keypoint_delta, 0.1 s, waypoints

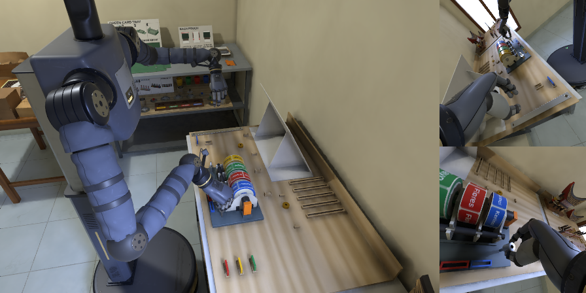R 6 803 666, 0 100 0, 97 0 -25, 6, tips 16 31 124, 16 60 125, 7 45 63, -10 43 56, -22 42 51. L -24 688 1227, 0 100 0, -20 0 98, 21, tips 15 -29 125, 24 -65 126, 6 -65 126, -10 -40 66, -21 -39 60. Base. Camera 891, 0 62 79, 100 1 0

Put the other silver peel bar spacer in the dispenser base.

R500505500506500499494500502t501511497i500490496m500499501r500499500l500500500 L500500500499500504501500495t500500500i500500500m500500500r500500500l500499499 B500500500
